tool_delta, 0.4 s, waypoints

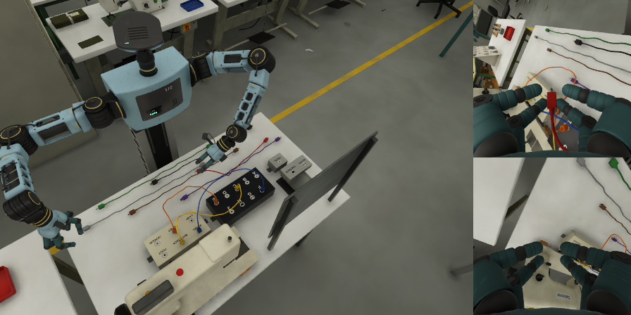R -501 1009 331, 25 97 -8, 30 0 95, 20, tips 19 -19 109, 19 18 108, -19 21 131, -19 -21 131. L -100 1075 666, -69 64 -33, 22 63 75, 24, tips 19 20 109, 19 -20 109, -19 -14 129, -19 13 129. Base. Camera 1306, 5 83 56, 100 -6 0

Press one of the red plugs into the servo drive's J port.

R500500500500500500501t500500500i500500501m500500500r500500500 L468498474490498536499t500500500i500500500m500516493r500485493 B500500500
